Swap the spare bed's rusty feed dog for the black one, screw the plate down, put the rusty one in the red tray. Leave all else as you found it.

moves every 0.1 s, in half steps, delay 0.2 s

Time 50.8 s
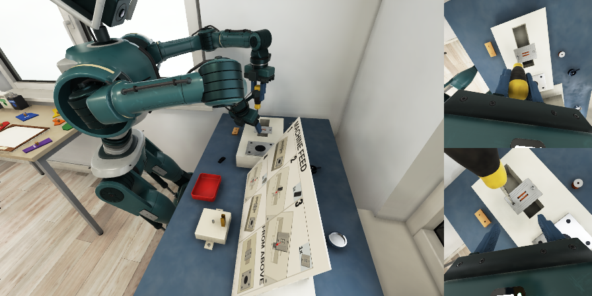C539 R525622433533586538575500433080e499539347 L533593443500600501579500439029e484545499

L502484498500544500500
L500492498500594498500
L500498498500620500500e500502500
L500500500500624500500
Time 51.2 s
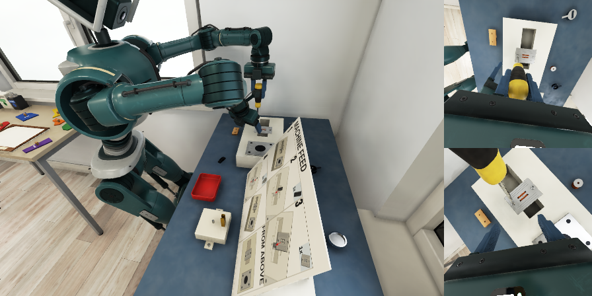C539 R525622433533586538575500433080e499539346 L533591443500600500590500456029e484544499

L500500498500624500500
L498500498500624500500e500502500
L498500498500624500500e500498500
L498498500500624500500e500498500
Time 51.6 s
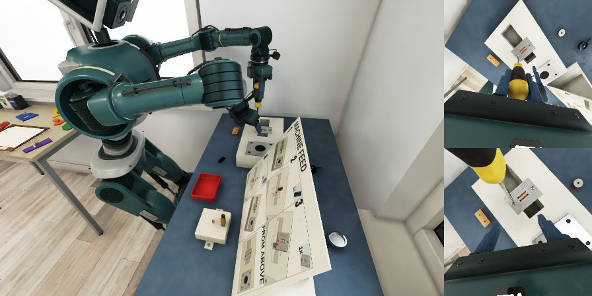C539 R525622433533586538575501433080e499539346 L533591443501600499524499403029e484545499

L500500500500624500500e500502500
L500500500500624500500e500504500
L498500500500624500500e500502500
L498500500502624500500e500504500
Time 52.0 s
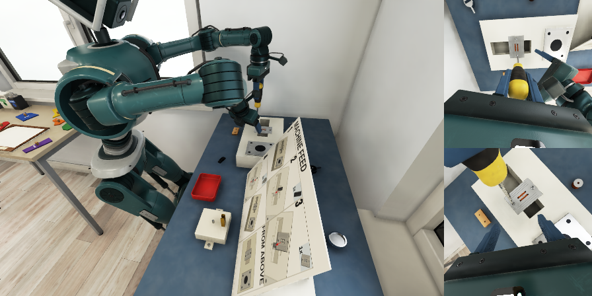C539 R525622433533586538575501433080e499539346 L533591443500600499440499420029e484545499

L498498502500624498500e500502502
L500498500500624500500e498502502
L500502502500624500500e500502500
L500500502500624500500e500502500
